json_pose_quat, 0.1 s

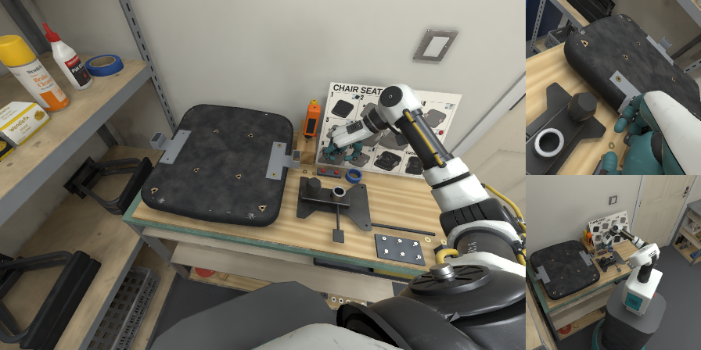R 431 -413 168, 0 0 -100, 36 93 0, 15, tips 17 26 106, 17 68 108, 7 44 74, -10 40 66, -22 39 60. Base. Head -20 50. Camera 72 -32 677, 59 -22 -78, -34 -94 0
{"arm": {"position": [0.431, -0.413, 0.168], "rotation": [0.002, 0.182, 0.983, 0.001], "gripper": 0.015, "thumb": [0.017, 0.026, 0.106], "index": [0.017, 0.068, 0.108], "middle": [0.007, 0.044, 0.074], "ring": [-0.010, 0.040, 0.066], "little": [-0.022, 0.039, 0.060]}, "base": [0.000, 0.000, 0.000], "head": [-0.348, 0.873]}

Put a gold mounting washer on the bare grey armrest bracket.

{"arm": {"position": [0.426, -0.425, 0.168], "rotation": [0.002, 0.148, 0.989, 0.002], "little": [-0.021, 0.039, 0.060]}}
